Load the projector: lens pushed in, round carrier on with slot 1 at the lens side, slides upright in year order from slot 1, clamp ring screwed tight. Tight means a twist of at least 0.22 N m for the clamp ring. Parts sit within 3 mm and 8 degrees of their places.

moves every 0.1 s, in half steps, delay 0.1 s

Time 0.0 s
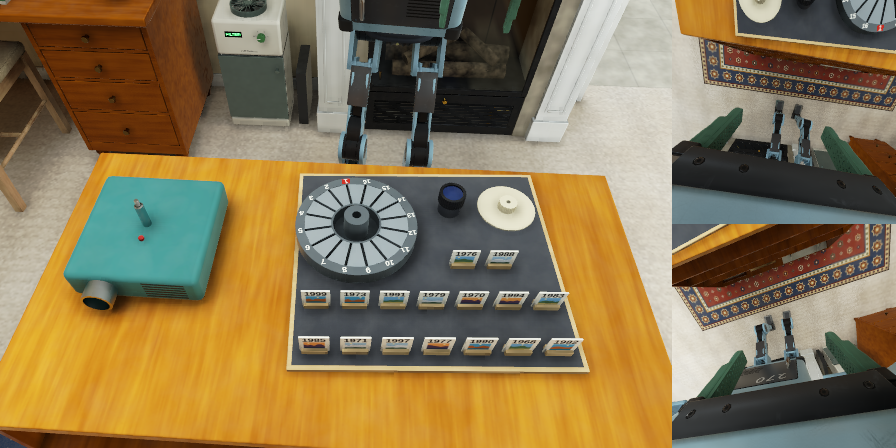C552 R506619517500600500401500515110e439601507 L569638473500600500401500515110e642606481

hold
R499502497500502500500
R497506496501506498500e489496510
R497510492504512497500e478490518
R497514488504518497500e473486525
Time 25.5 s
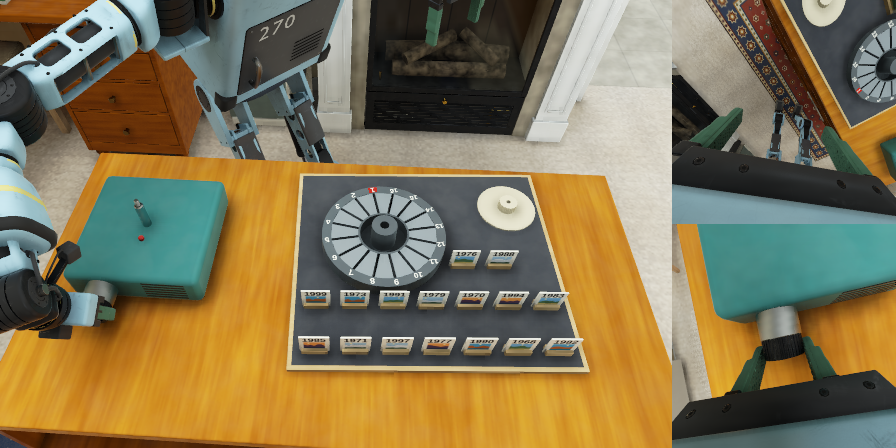C552 R399698353503592539600500493051e377627403 L558638470500600500425500434110e599606531

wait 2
R500500504
hold
R501500507
hold
R502500510
hold
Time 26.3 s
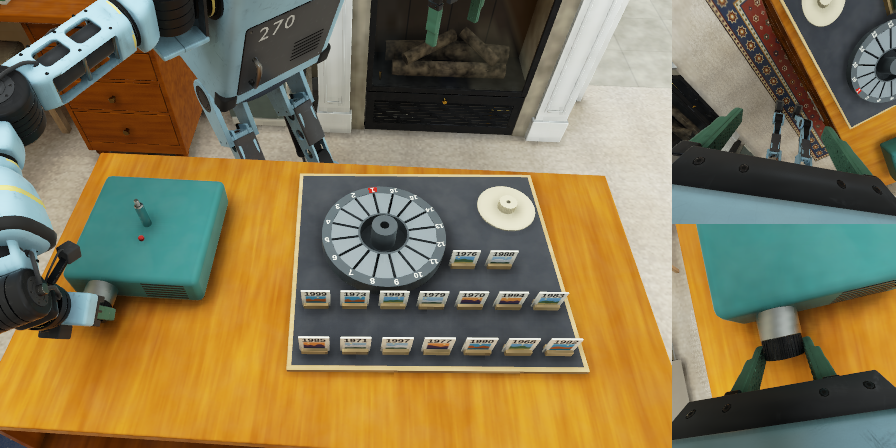C552 R399698353503592539600500493051e377627403 L558638469500600500425500434110e599606531

R501498503500500500500
hold
hold
R501500503
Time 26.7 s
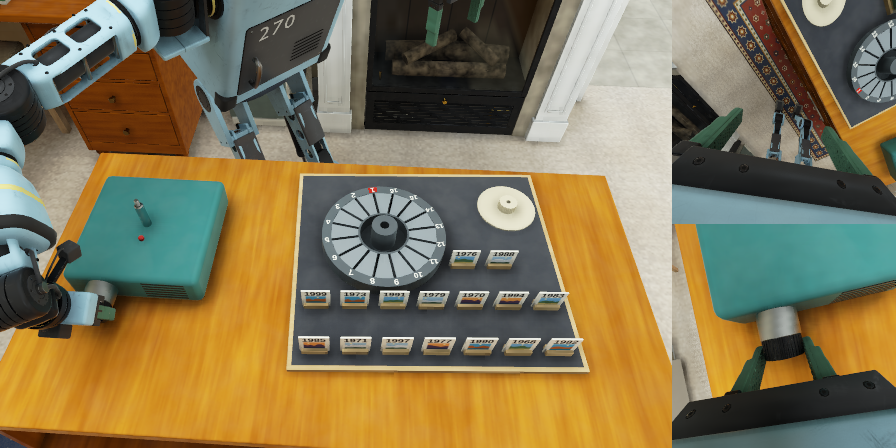C552 R399698353503592539600499493051e377627404 L558638470500600500425500434110e599606531

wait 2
R502500501502498501500
R500500500
R501500498
R499500497
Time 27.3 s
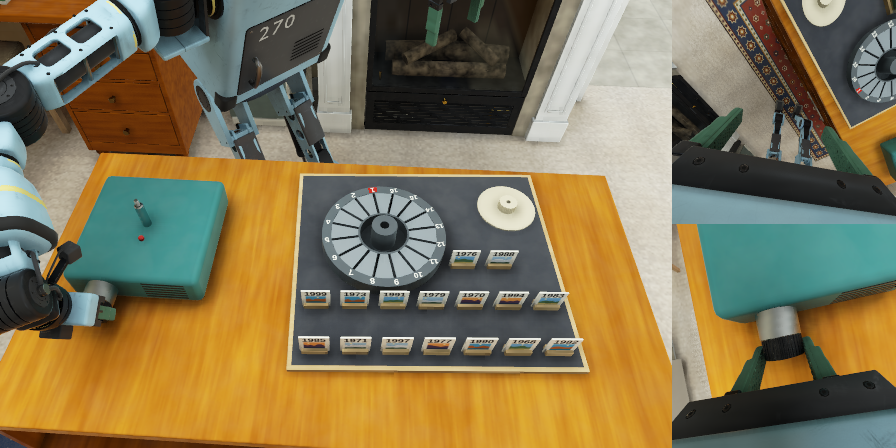C552 R399698353503592539600500493051e377627403 L558638470500600500425500434110e599606531

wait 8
R499500502
hold
hold
hold
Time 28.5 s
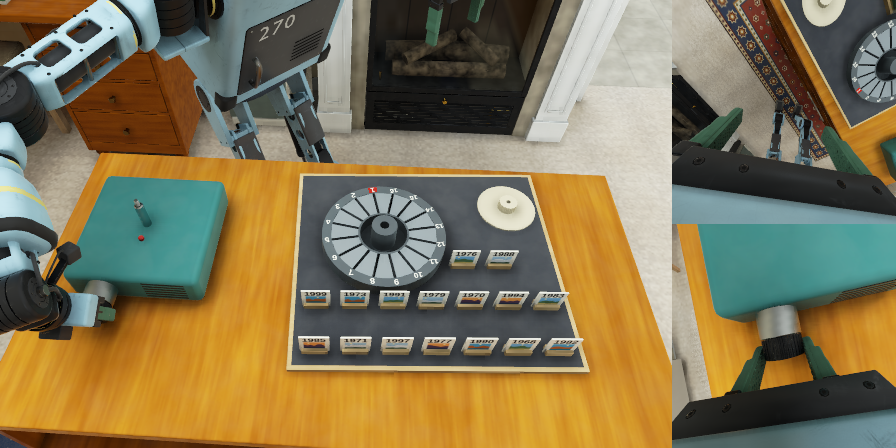C552 R399698353503592540600500493051e378628403 L558638470500600500425500434110e599606531

R498500499
hold
R499500497
R500500496
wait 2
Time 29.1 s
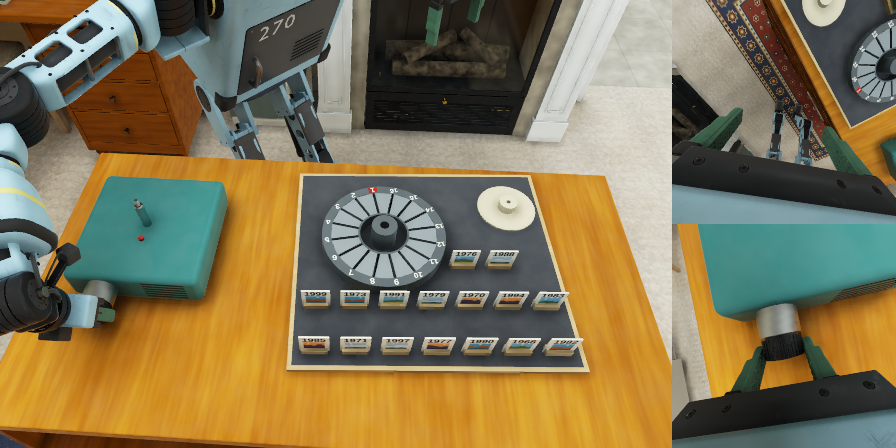C552 R399698352503592540600500493051e378628402 L558638470500600500425500434110e599606531

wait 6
R499500493
R500500487
R500500482
R499498479
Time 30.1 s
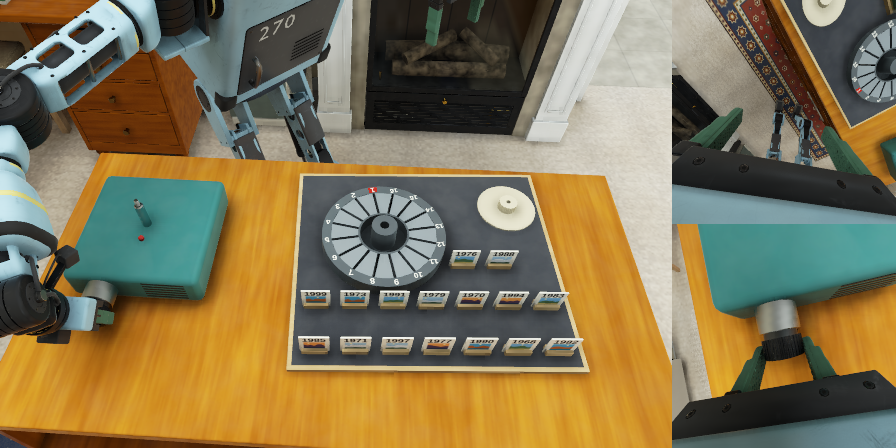C552 R398698351503592540600500493051e380628402 L558638470500600500425500434110e599606531

R499498479
R498500481
R497500483
R499500484
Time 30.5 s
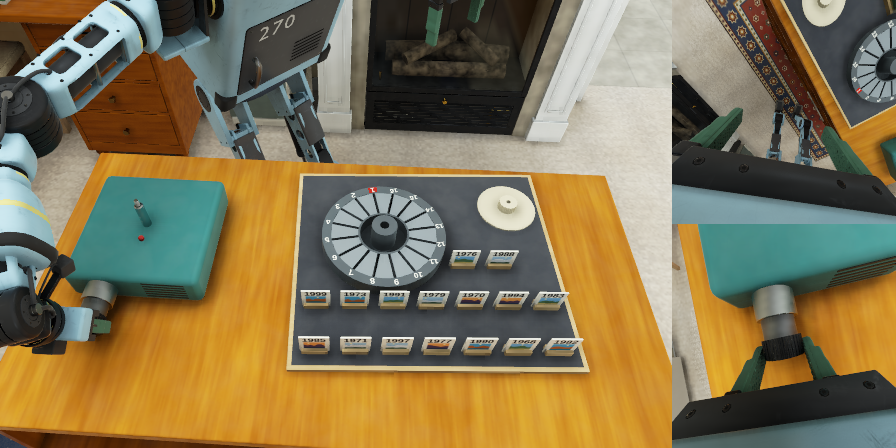C552 R398698346503592540600500493051e384629399 L558638470500600500425500434110e599606531

R500500487
R500500491
R498498499
R500498504
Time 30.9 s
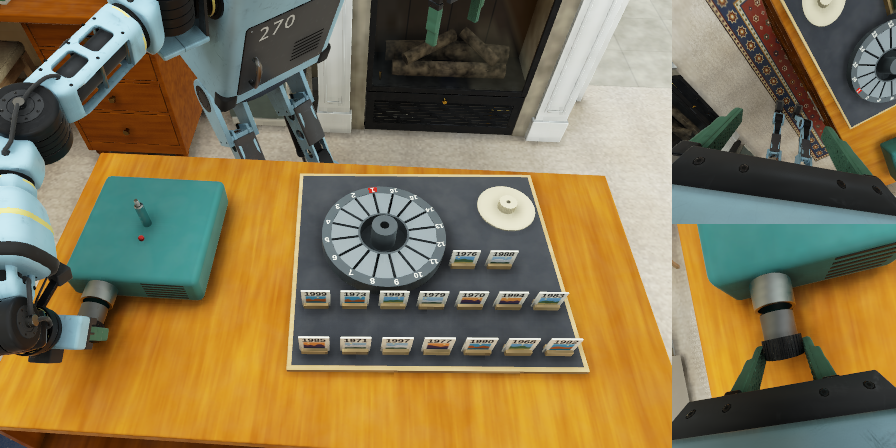C552 R398698344503592540600500494051e388630397 L558638470500600500425500434110e599606531

R502498510
R502498514
R500498518
R500498518
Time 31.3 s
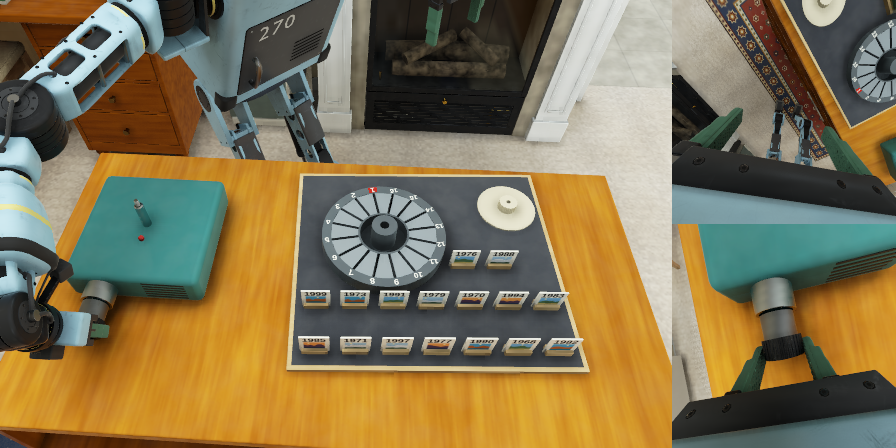C552 R398698345503592539600500494051e386630398 L558638470500600500425500434110e599606531

R500500518
R502500519
R503498517
R502498514
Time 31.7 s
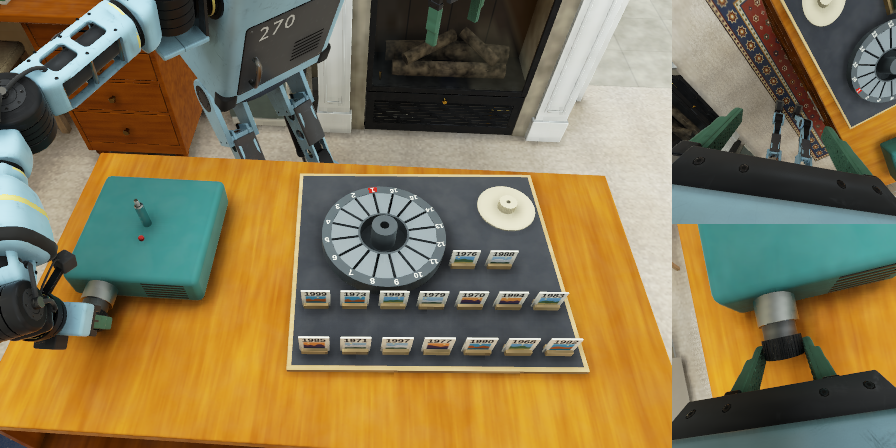C552 R398698349503592539600500494051e381629401 L558638470500600500425500434110e599606531

R501500512
R502502510
R501500507
R501500507
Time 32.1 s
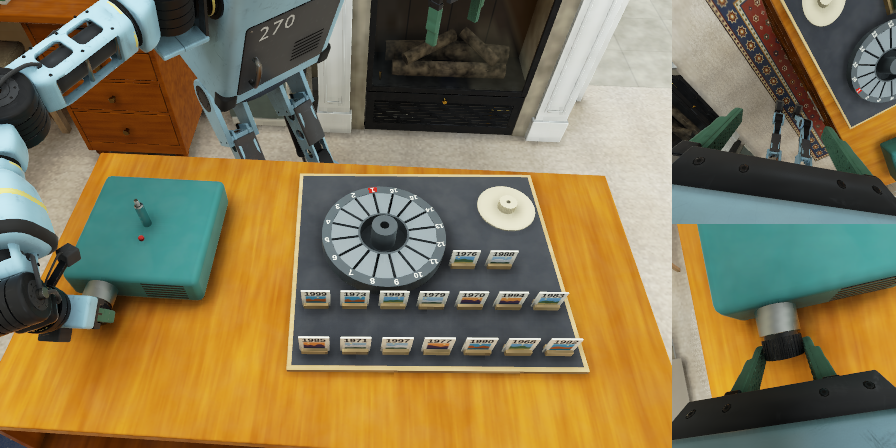C552 R399698352503592540600500494051e378628402 L558638470500600500425500434110e599606531

R501500507
R501500507
R500500509
R499500511
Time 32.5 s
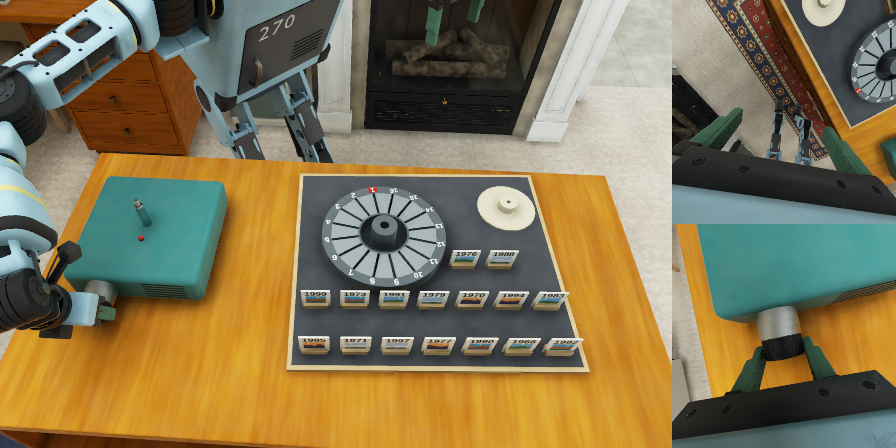C552 R399698353503592539600500493051e377627403 L558638470500600500425500434110e599606531

hold
R500500513
hold
R502498514
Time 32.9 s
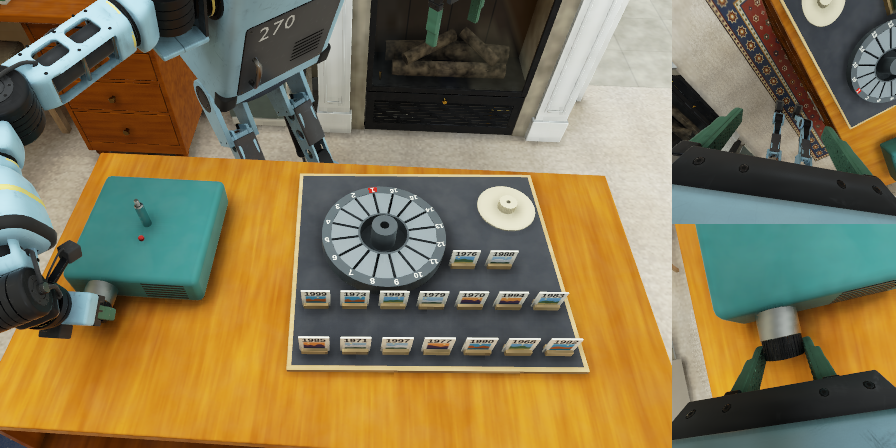C552 R399698353503592538600500493051e376627404 L558638469500600500425500434110e599606531

hold
hold
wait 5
R501498512
R500498509
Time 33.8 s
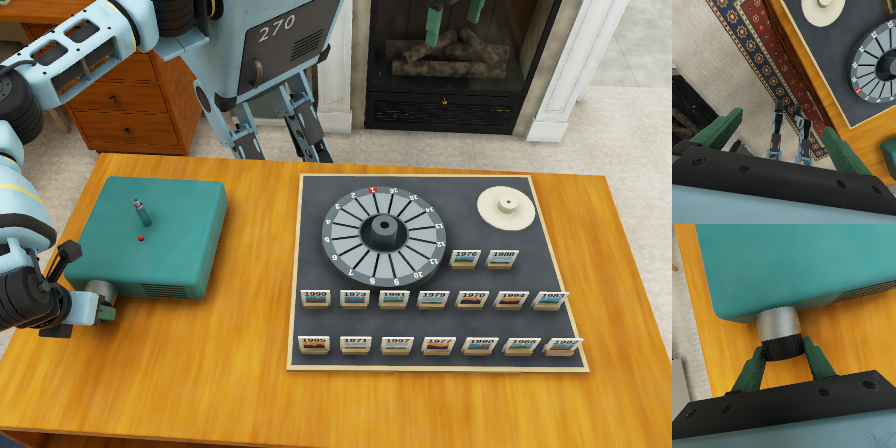C552 R399698353503592538600500493051e376627404 L558638469500600500425500434110e599606531

R500498504
R499498502
R500498500
R499498497
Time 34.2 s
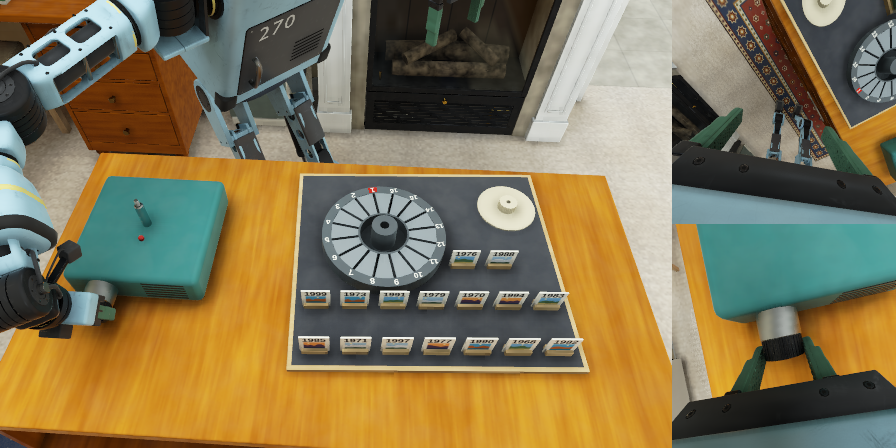C552 R399698353503592539600500493051e377627404 L558638470500600500425500434110e599606531

hold
R499500497
hold
hold
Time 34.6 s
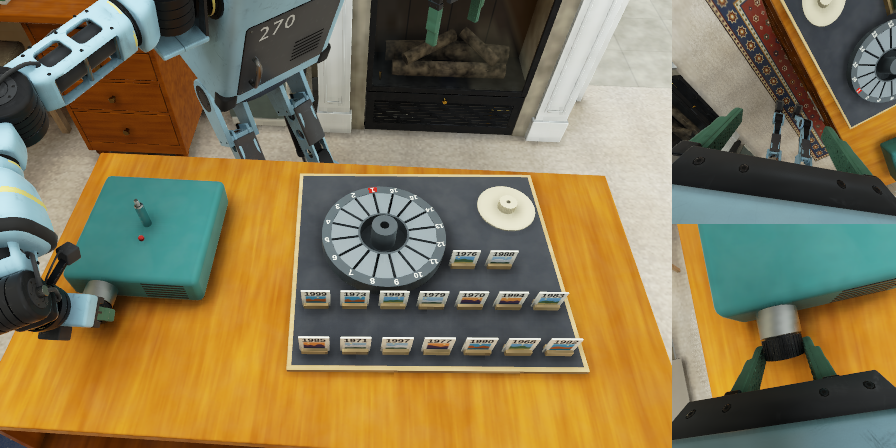C552 R398698352503592539600500493051e378628403 L558638470500600500425500434110e599606531

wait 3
R499498493
R497498488
R495498482
R495498478
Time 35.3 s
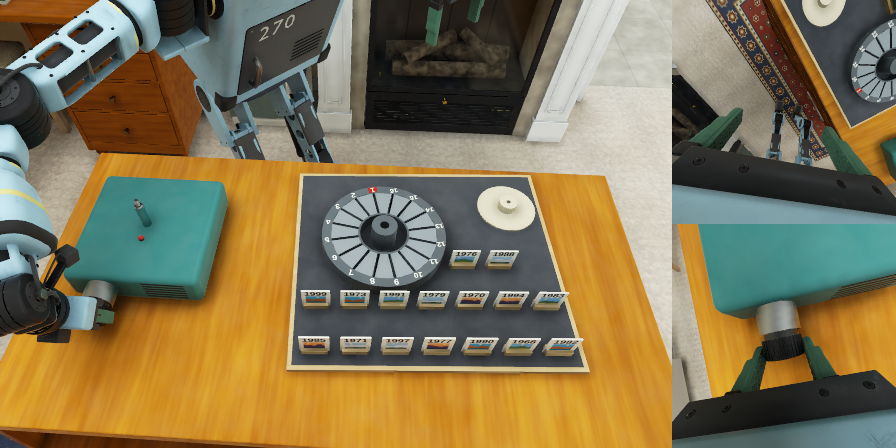C552 R398698351503592539600500493051e379628402 L558638470500600500425500434110e599606531

R496498476
R496500476
R495500478
R494500480
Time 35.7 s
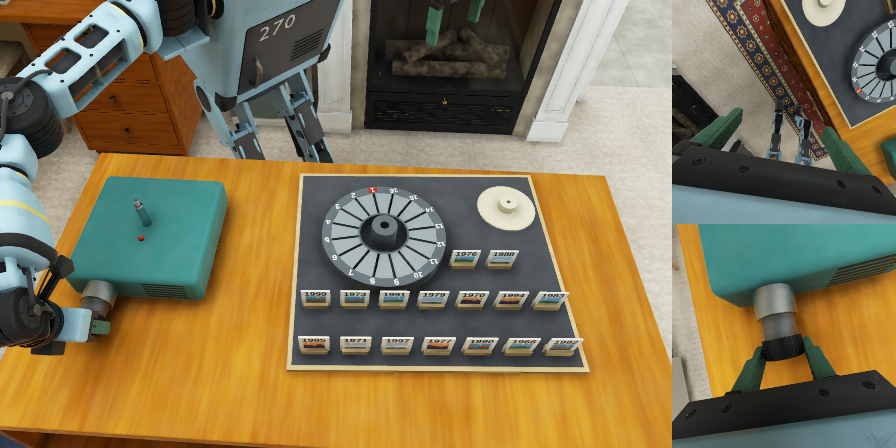C552 R398698346503592540600500493051e385630398 L559638470500600500425500434110e599606531

R499498484
R503498488
hold
hold
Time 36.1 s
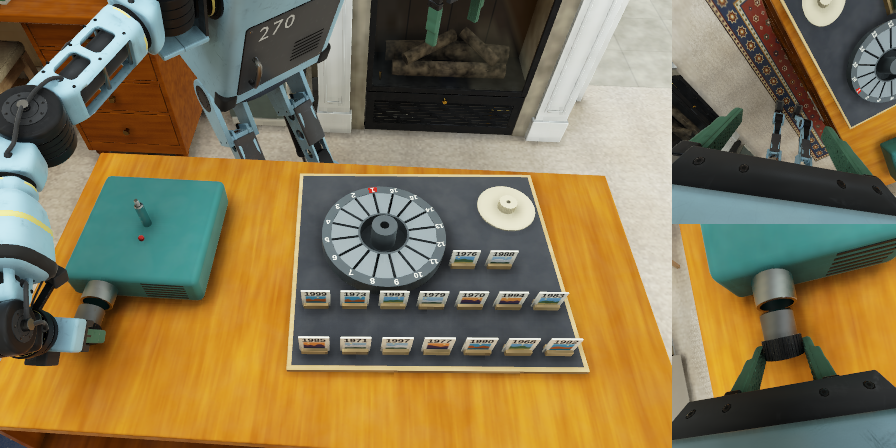C552 R397698342503592540600500494051e390631396 L558638470500600500425500434110e599606531

R500500504
R501500507
R502498514
R502498519
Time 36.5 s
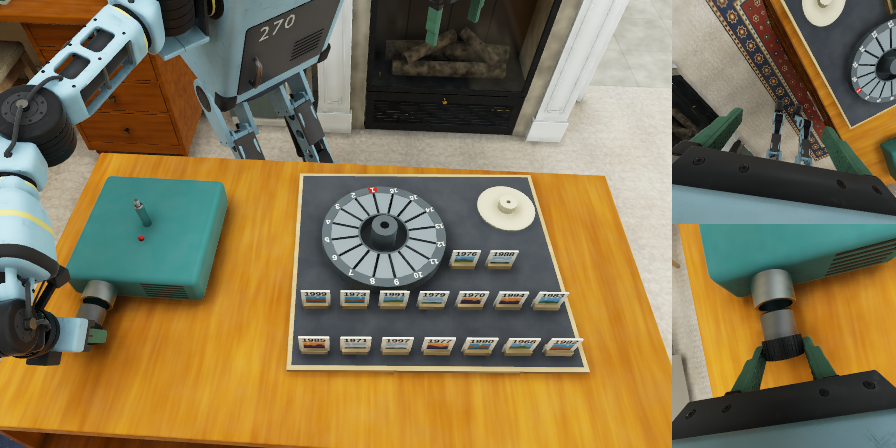C552 R398698343503592539600500494051e389631396 L558638470500600500425500434110e599606531

R503498521
R503498521
R501498521
R502498519
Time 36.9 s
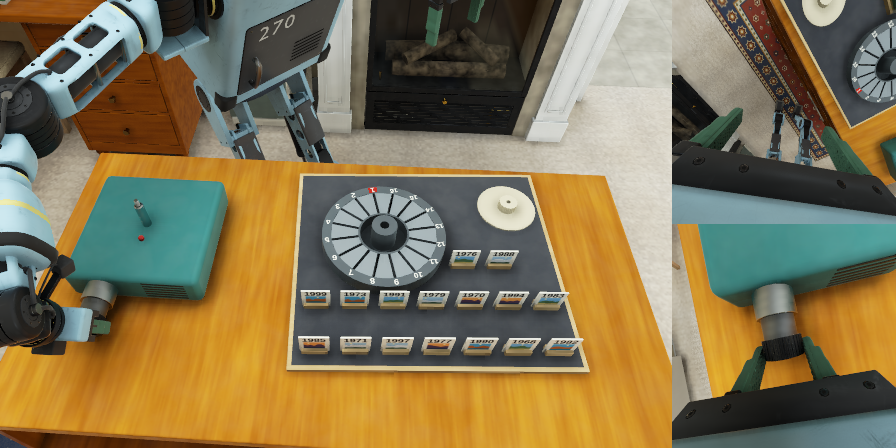C552 R398698347503592539600500494051e383629399 L558638470500600500425500434110e599606531

R502500519
R501500516
R500500513
R501500512
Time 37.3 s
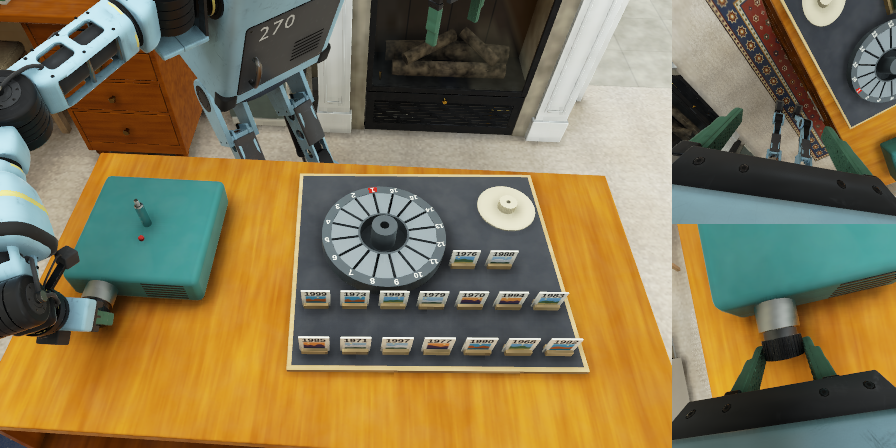C552 R399698351503592539600500494051e379628402 L558638470500600500425500434110e599606531

R501502512
R500502509
R498500508
R499500511
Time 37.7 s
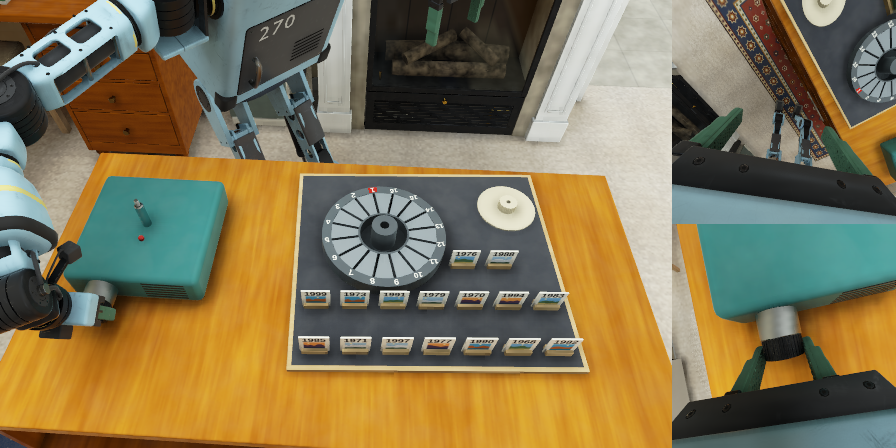C552 R399698353503592539600500493051e377628403 L558638470500600500425500434110e599606531

R498500513
R499500515
hold
R500498518
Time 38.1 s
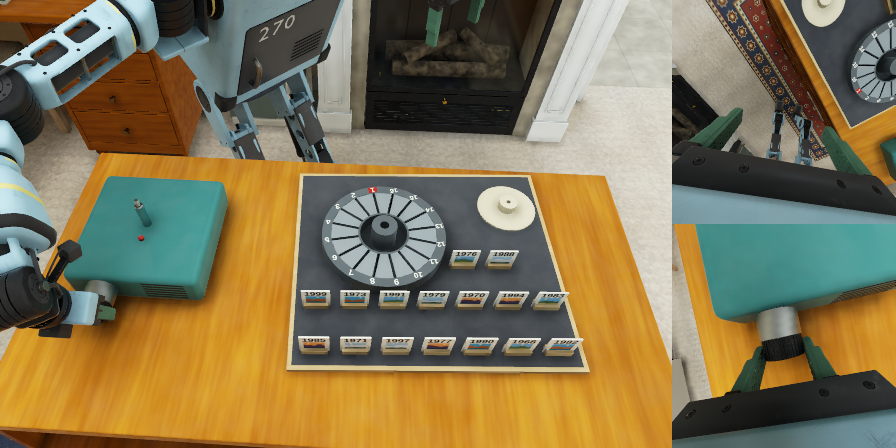C552 R399698353503592538600500493051e376627404 L558638469500600500425500434110e599606531

R499498520
hold
R500500518
hold
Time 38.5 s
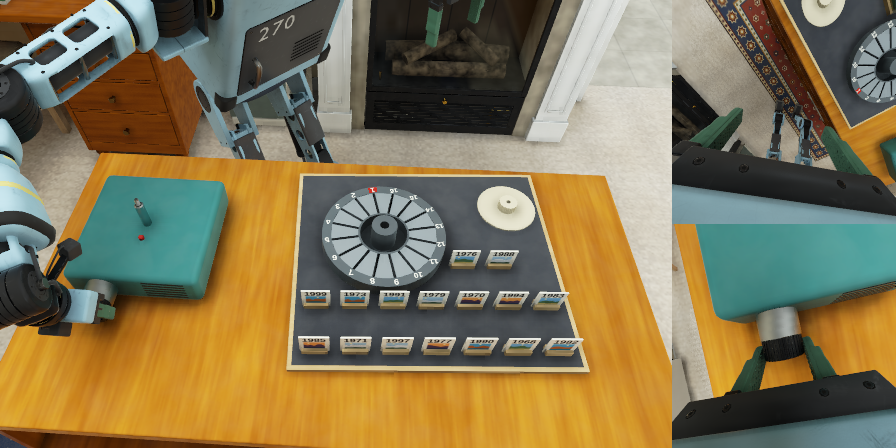C552 R398698354503593538600500492051e375627405 L558638469500600500425500434110e599606531

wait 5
R501500512
R500500509
R500500504
R501500503
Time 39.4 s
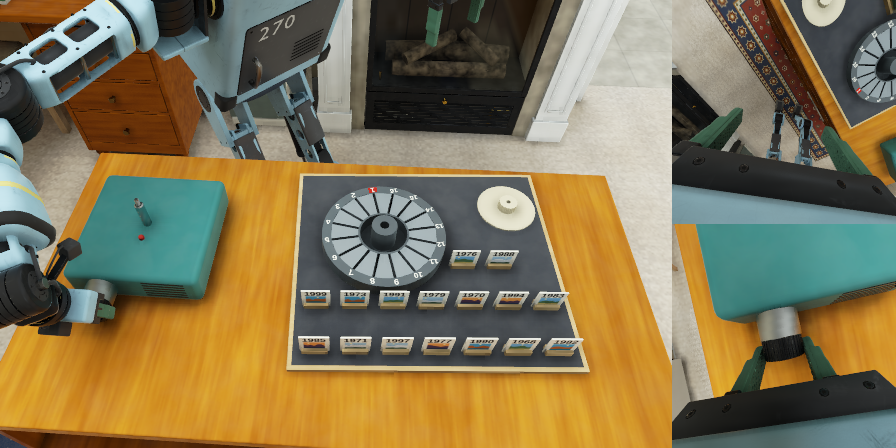C552 R398698354503593538600500493051e375627405 L558638470500600500425500434110e599606531

R500498500
R501498498
R499498497
R500498496
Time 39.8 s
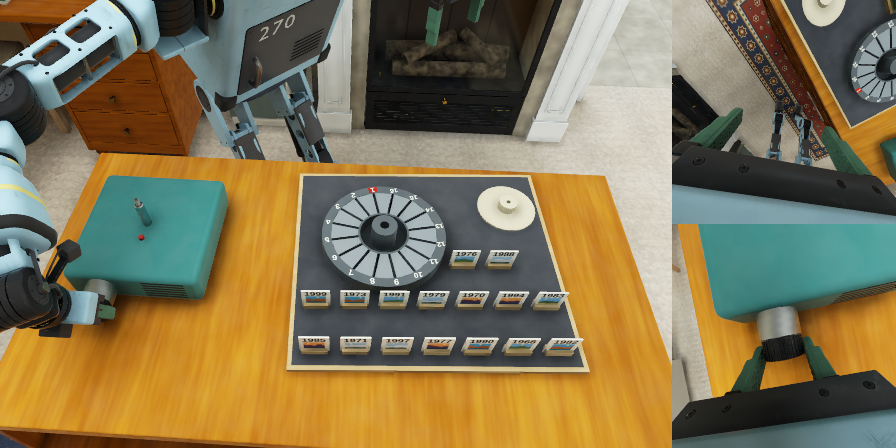C552 R398698353503592539600500493051e377628404 L558638470500600500425500434110e599606531

R499498497
hold
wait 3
R500500496
R500500491
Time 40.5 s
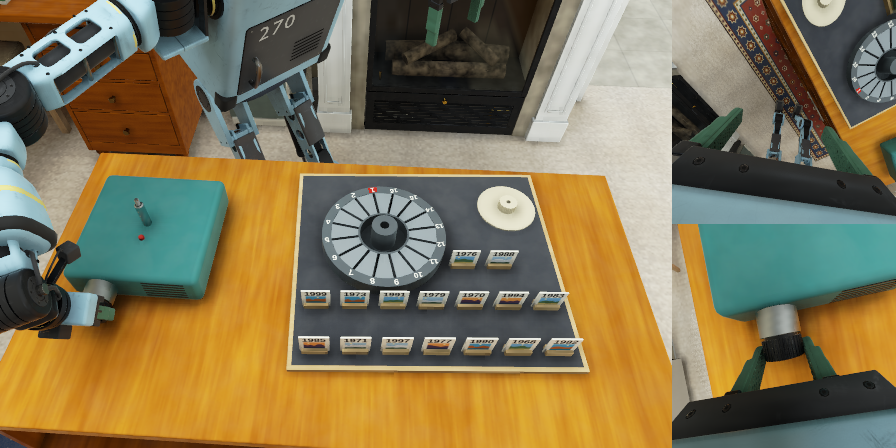C552 R398698353503592539600500493051e377628403 L558638470500600500425500434110e599606531

R501500485
R501500480500502500500
R500500478
R499500475
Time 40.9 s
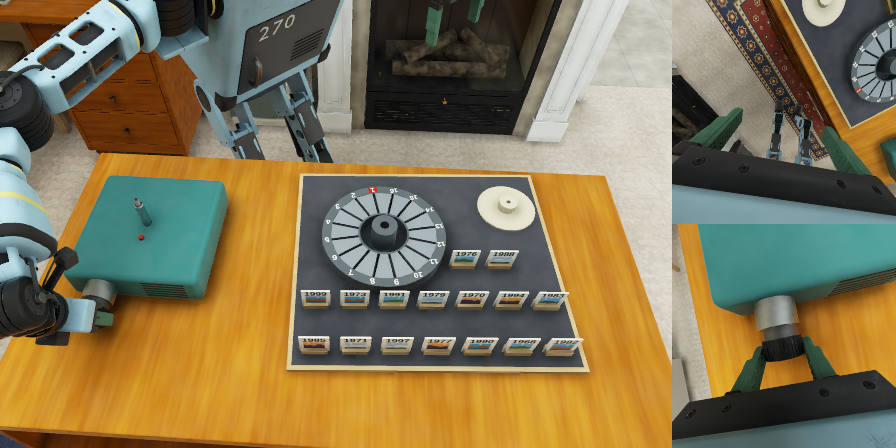C552 R398698350503592540600500493051e380629401 L558638470500600500425500434110e599606531

R498500477
R500500482
R500500487
R498498490
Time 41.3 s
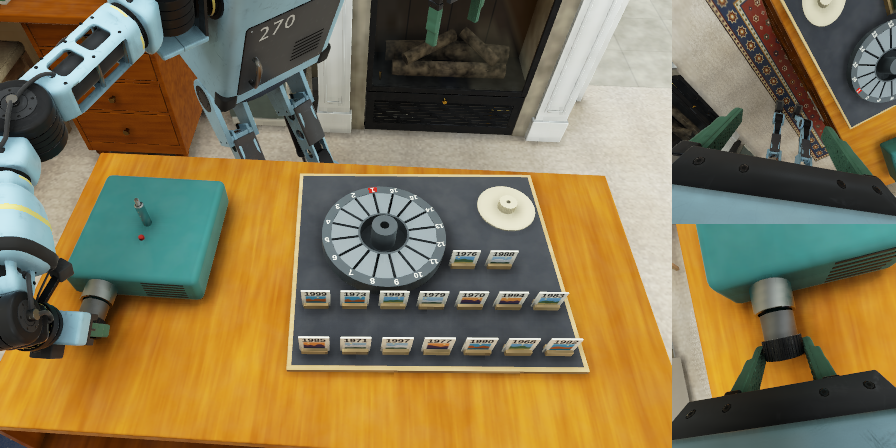C552 R398698345503592540600500493051e386630398 L558638470500600500425500434110e599606531

hold
hold
hold
R499500502
R499498506
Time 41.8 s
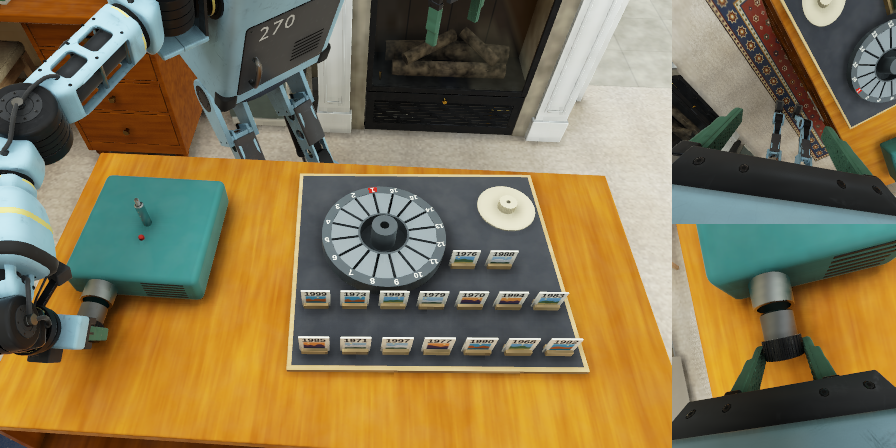C552 R398698344503592539600500493051e388631397 L558638470500600500425500434110e599606531

R499498511
R501498512
R502500510
R502498510
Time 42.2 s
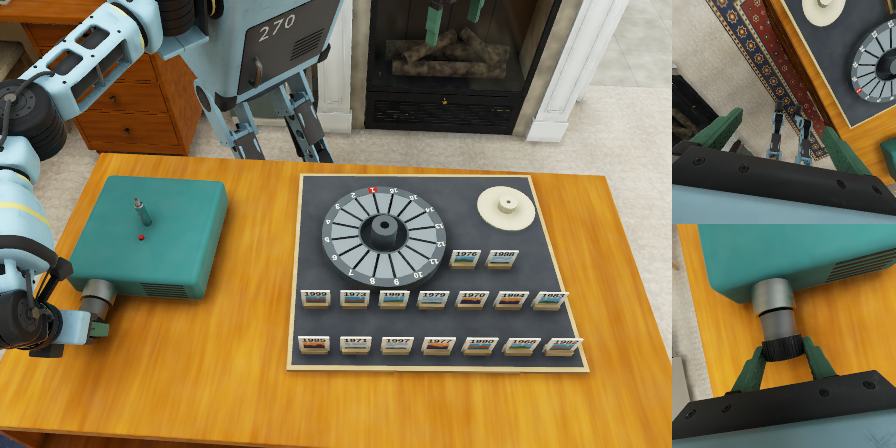C552 R398698346503592539600500493051e385630398 L558638470500600500425500434110e599606531

R501500512
R501500512
R500500513
R501500512
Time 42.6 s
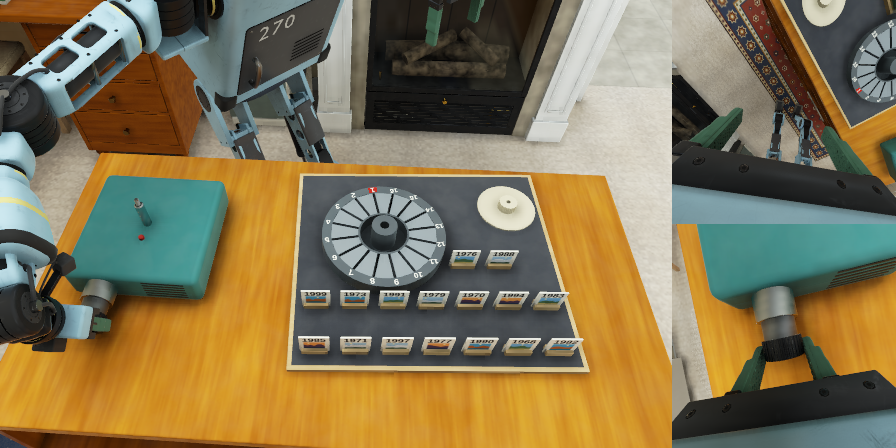C552 R398698348503592539600500493051e382630400 L558638470500600500425500434110e599606531

R501500512
R499500511
R501498512
R502498510
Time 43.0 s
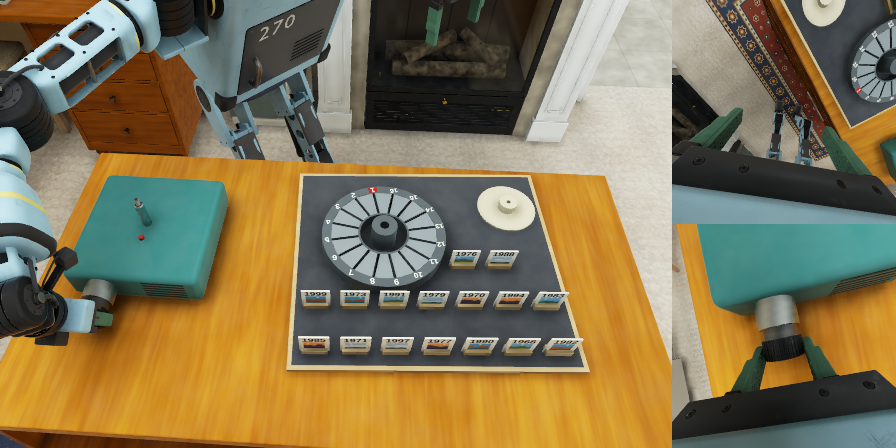C552 R398698351503592539600500493051e379629402 L558638470500600500425500434110e599606531

R500498509
R498500508
R499500506
R502498505
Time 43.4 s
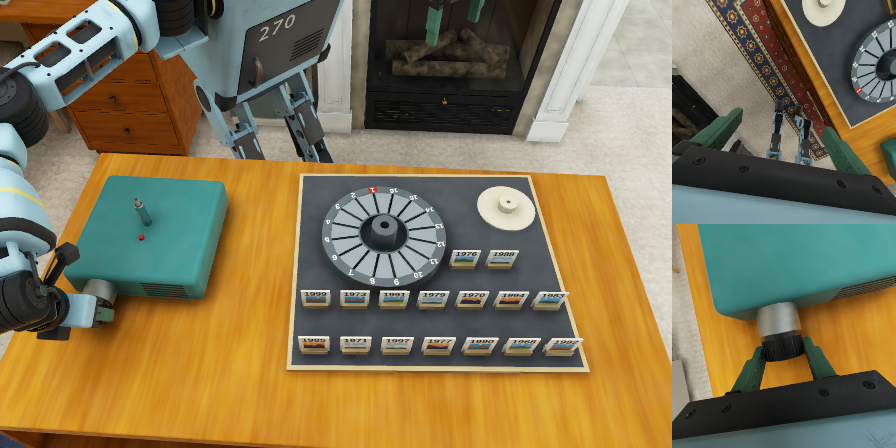C552 R398698353503592539600500493051e377628403 L558638470500600500425500434110e599606531

R502498505
R500500504
R500500504
hold
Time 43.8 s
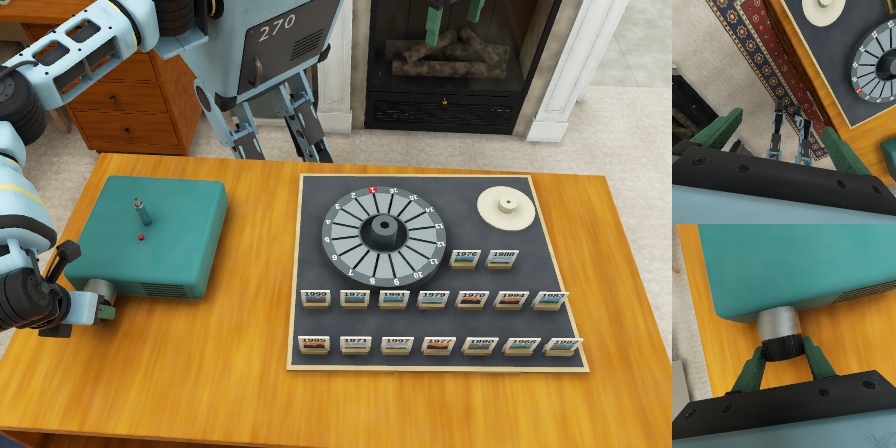C552 R398698354503592539600500493051e376628404 L558638470500600500425500434110e599606531

R502498505
hold
R501498507
R502498510
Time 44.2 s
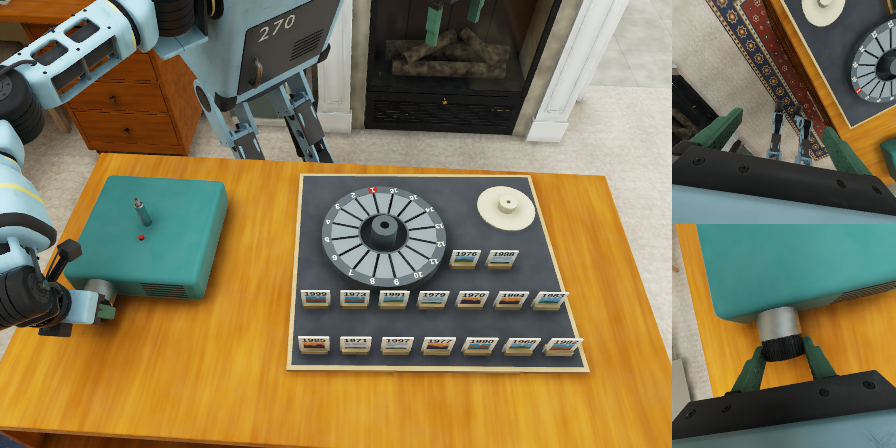C552 R398698354503592538600500493051e376628404 L558638470500600500425500434110e599606531

R501498512
R503498512
hold
R501498503503500499500
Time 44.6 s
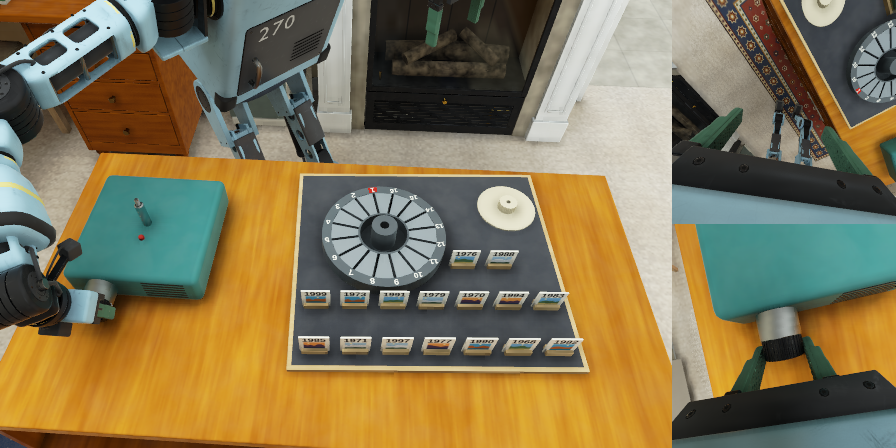C552 R398698354503592538600500492051e375627405 L558638469500600500425500434110e599606531

hold
hold
hold
hold
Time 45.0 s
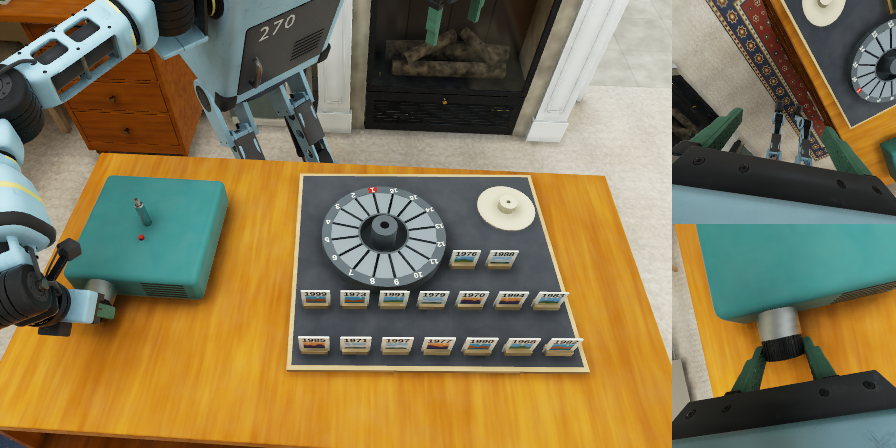C552 R398698354503592538600499492051e376628404 L558638470500600500425500434110e599606531

hold
R501500503
R501500503504498500500
R500500500
R500500500502500501500
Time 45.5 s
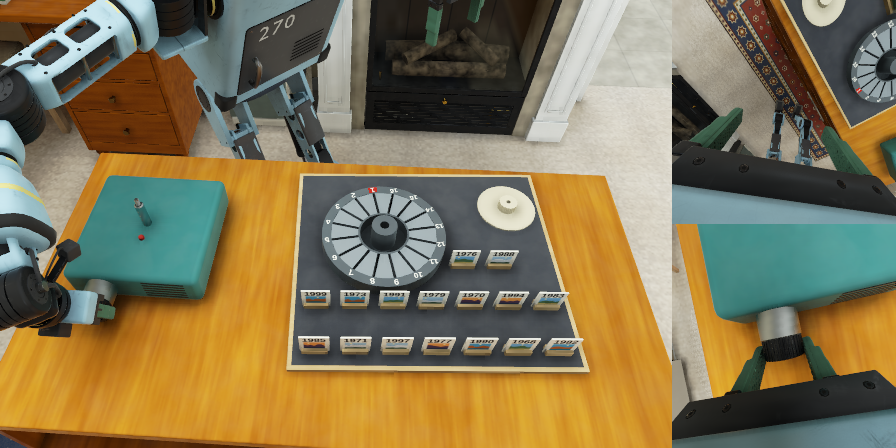C552 R398698354503592539600500493051e376628404 L558638470500600500425500434110e599606531

hold
R500500500
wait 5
R501500503
hold
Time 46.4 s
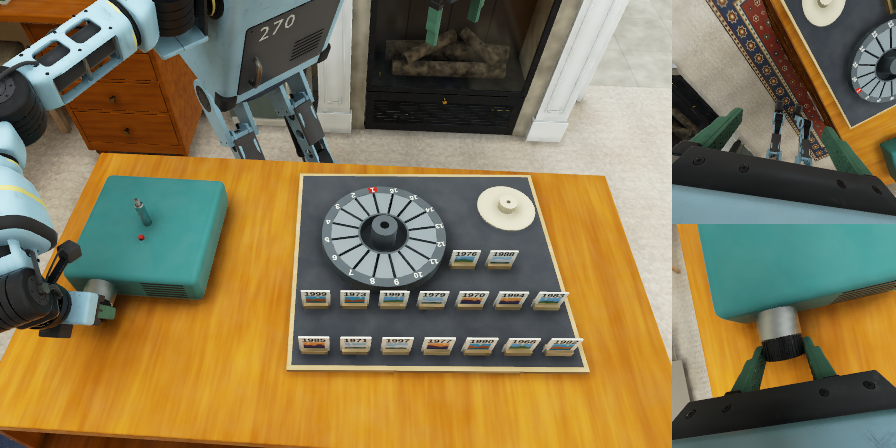C552 R398698354503592540600500493051e377628404 L558638470500600500425500434110e599606531

hold
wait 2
R501500503500500500522
hold
hold
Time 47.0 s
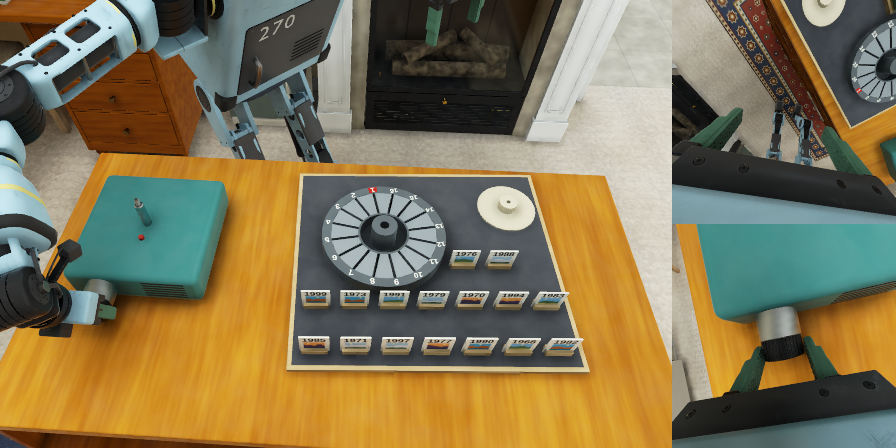C552 R399698354503592539600500493061e376628404 L558638470500600500425500434110e599606531

hold
hold
hold
R498494499
R498484495
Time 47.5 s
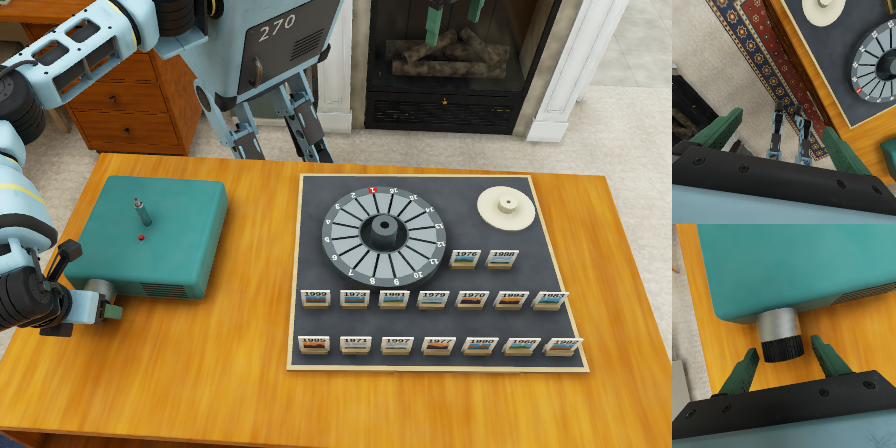C552 R399698354503592539600500493073e376628404 L558638470500600500425500434110e599606531

R499468488500500500505
R503454484
R503440484496500500500
R504430487493500501500
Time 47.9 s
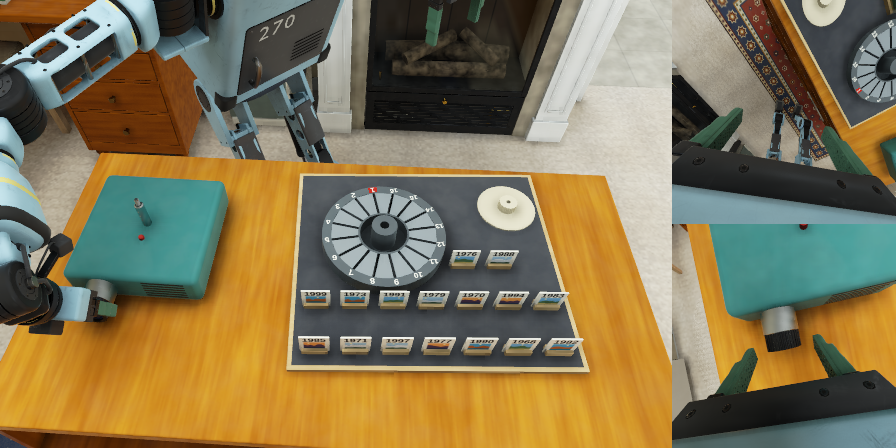C552 R399690351503592539600500493078e377627403 L558638470500600500425500434110e599606531

R510424494488498501500
R515426501486498502504
R516438508486498502500
R514452511487498500500
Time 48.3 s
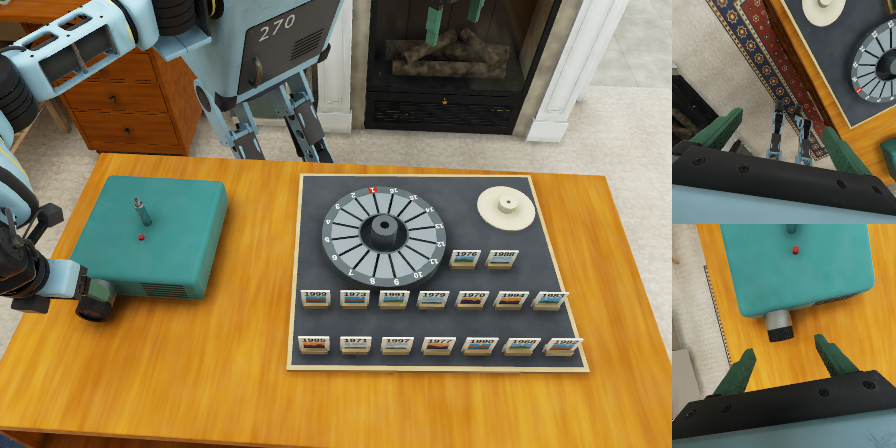C552 R401674350502595530600500494082e374623406 L558638470500600500425500434110e599606531

R511468510491500500500
R509482504496500500500
R504492500
hold
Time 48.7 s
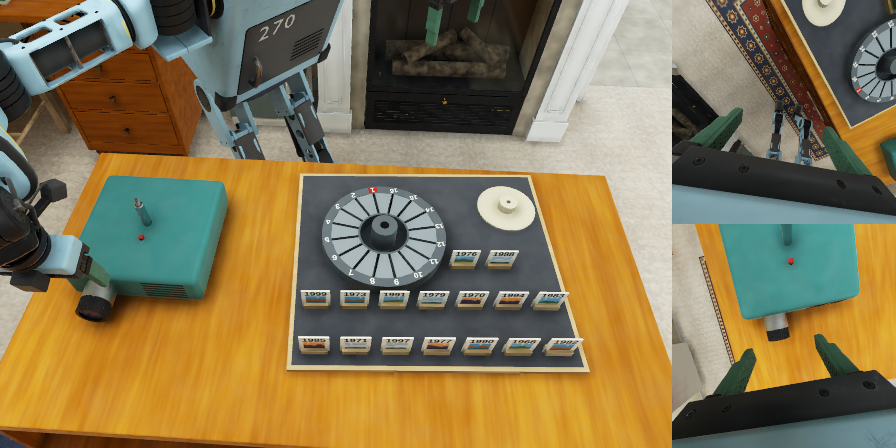C552 R403668352501597524600500494082e370622408 L558638470500600500425500434110e599606531

R500500500500500500500
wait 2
R504496506497498501500
R511492514496498500500
R524480525491496500500
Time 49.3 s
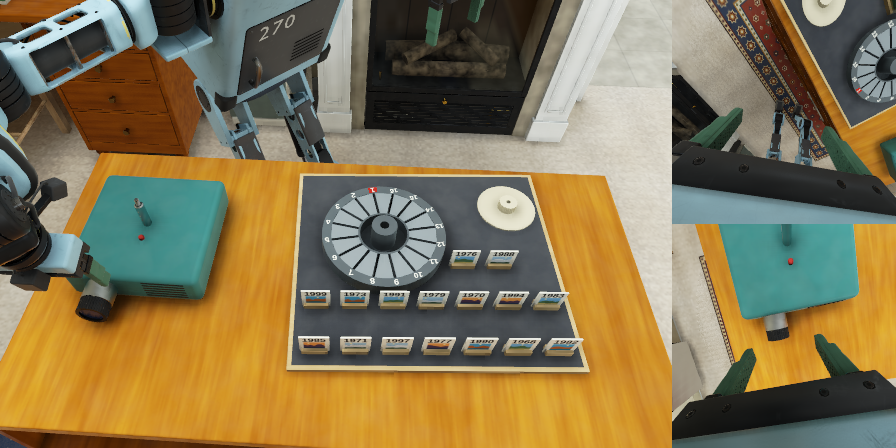C552 R403668353501597523600500495082e370622409 L558638470500600500425500434110e599606531

R535472533489492499500
R544466539487490500500
R546464542485490499500
R543464540485490499500
